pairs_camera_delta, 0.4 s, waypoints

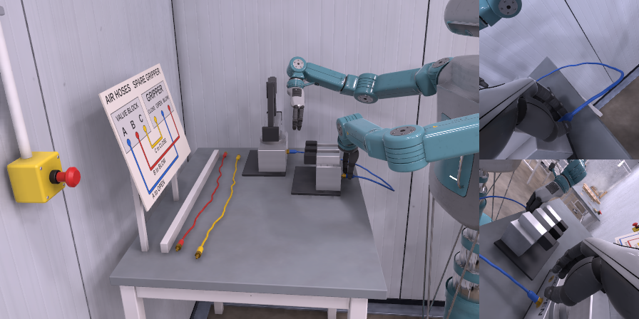R 218 -130 1646, 0 93 37, -13 37 -92, 26, tips 15 26 125, 21 67 126, 4 67 125. L 361 47 1445, 3 93 36, -15 36 -92, 10, tips 17 -36 123, 21 -60 125, 4 -61 125. Base. Camera 1520, -5 -93 -36

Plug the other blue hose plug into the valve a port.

R: position x=+0 y=+1 z=+0 thumb thumb_x=+0 thumb_y=+0 thumb_z=+0 index index_x=+0 index_y=+0 index_z=+0 middle middle_x=+0 middle_y=+0 middle_z=+0 | L: position x=+8 y=+2 z=+0 rotation rx=+0.2 ry=+1.1 rz=-0.4 grip=+4 thumb thumb_x=+0 thumb_y=+1 thumb_z=+0 index index_x=+0 index_y=-2 index_z=+0 middle middle_x=+0 middle_y=-2 middle_z=+0 | base forward=+0 left=+0 turn_left=+0.0
